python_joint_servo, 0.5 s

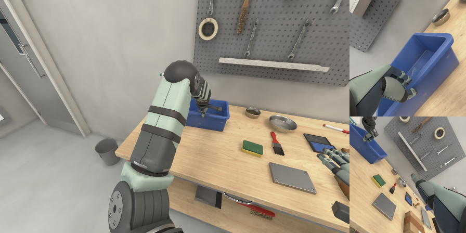R joints 124 22 81 106 47 12 -40, 521 63 242, 27 21 -94, 73 60 34, 25, tips 46 87 63, 23 121 81, 4 128 86, -15 123 80. L joints 143 28 -25 86 11 -9 4, 520 583 116, 3 5 -100, -66 -75 -6, 9, tips 13 -28 104, 17 -49 106, 3 -50 105, -10 -49 102. Torso joints 736. Camera 93 81 583, 35 72 -60, 90 -43 0
right.servo_j([2.163, 0.392, 1.416, 1.844, 0.820, 0.205, -0.707])
right.gripper.move(0.025)
right.move_thumb(0.046, 0.087, 0.063)
right.move_index(0.023, 0.121, 0.081)
right.move_middle(0.004, 0.128, 0.086)
right.move_ring(-0.015, 0.123, 0.080)
left.servo_j([2.500, 0.491, -0.444, 1.493, 0.200, -0.158, 0.066])
left.gripper.move(0.009)
left.move_thumb(0.013, -0.028, 0.104)
left.move_index(0.017, -0.049, 0.106)
left.move_middle(0.003, -0.050, 0.105)
left.move_ring(-0.010, -0.049, 0.102)
torso.move(0.736)

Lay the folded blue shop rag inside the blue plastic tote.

right.servo_j([2.163, 0.393, 1.417, 1.845, 0.820, 0.206, -0.706])
right.move_thumb(0.047, 0.087, 0.062)
right.move_index(0.023, 0.121, 0.082)
right.move_middle(0.003, 0.128, 0.087)
right.move_ring(-0.015, 0.123, 0.081)
left.servo_j([2.632, 0.427, -0.467, 1.752, 0.233, -0.036, 0.100])
left.gripper.move(0.000)
left.move_thumb(0.014, -0.042, 0.099)
left.move_index(0.017, -0.040, 0.103)
left.move_middle(0.003, -0.046, 0.104)
left.move_ring(-0.010, -0.047, 0.101)
